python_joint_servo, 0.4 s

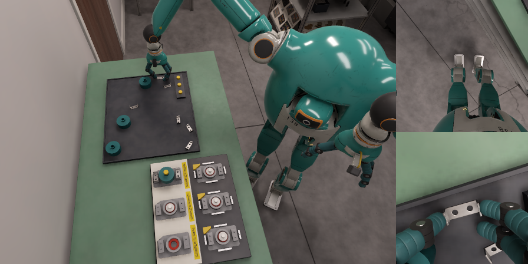R joints 40 131 -97 102 -41 36 20, 108 -665 26, -1 1 -100, -39 92 1, 30, tips 0 -24 145, 12 25 147, -12 22 146. L joints 108 52 -52 109 -66 110 -2, 363 85 307, 0 0 -100, 0 -100 0, 126, tips 0 75 145, 12 -74 147, -12 -74 147. Torso joints 470. Base. Camera 779 -90 916, -47 -26 -85, -49 87 1
right.servo_j([0.705, 2.279, -1.690, 1.784, -0.710, 0.622, 0.347])
right.gripper.move(0.030)
right.move_thumb(0.000, -0.024, 0.145)
right.move_index(0.012, 0.025, 0.147)
right.move_middle(-0.012, 0.022, 0.146)
left.servo_j([1.890, 0.902, -0.915, 1.899, -1.160, 1.912, -0.041])
left.gripper.move(0.126)
left.move_thumb(0.000, 0.075, 0.145)
left.move_index(0.012, -0.074, 0.147)
left.move_middle(-0.012, -0.074, 0.147)
torso.move(0.470)
base.move(0.000, 0.000, 0.000)

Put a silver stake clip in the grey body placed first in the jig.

right.servo_j([0.705, 2.294, -1.681, 1.788, -0.709, 0.635, 0.346])
right.gripper.move(0.027)
right.move_thumb(0.000, -0.022, 0.145)
right.move_index(0.012, 0.022, 0.146)
